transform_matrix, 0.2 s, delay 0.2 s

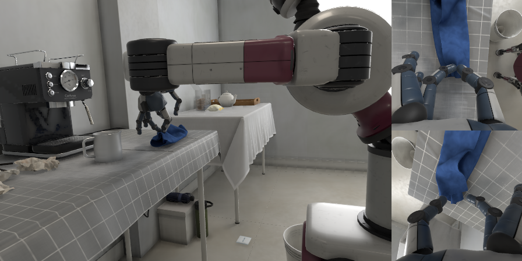R 803 -194 846, -12 -7 -99, 82 56 -14, 38, tips 0 -29 145, 23 102 129, 0 27 147, -23 102 129. L 734 -3 812, 3 -44 -90, -100 2 -4, 0, tips 0 9 146, 23 -78 145, 0 -8 147, -23 -78 145. Camera 245 823 948, 39 -91 -16, -92 -39 -5
right matrix: -0.565 0.816 -0.120 0.803 0.825 0.562 -0.067 -0.194 0.013 -0.136 -0.991 0.846; gripper: 0.038; thumb: 0.000 -0.029 0.145; index: 0.023 0.102 0.129; middle: 0.000 0.027 0.147; ring: -0.023 0.102 0.129
left matrix: -0.038 -0.999 0.028 0.734 -0.896 0.022 -0.443 -0.003 0.442 -0.041 -0.896 0.812; gripper: 0.000; thumb: 0.000 0.009 0.146; index: 0.023 -0.078 0.145; middle: 0.000 -0.008 0.147; ring: -0.023 -0.078 0.145

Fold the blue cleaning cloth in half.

right matrix: -0.666 0.734 -0.131 0.806 0.746 0.656 -0.119 -0.183 -0.001 -0.177 -0.984 0.842; index: 0.023 0.102 0.130
left matrix: -0.037 -0.999 0.028 0.730 -0.868 0.018 -0.497 -0.002 0.496 -0.043 -0.867 0.814; thumb: 0.000 -0.019 0.129; middle: 0.000 0.032 0.120
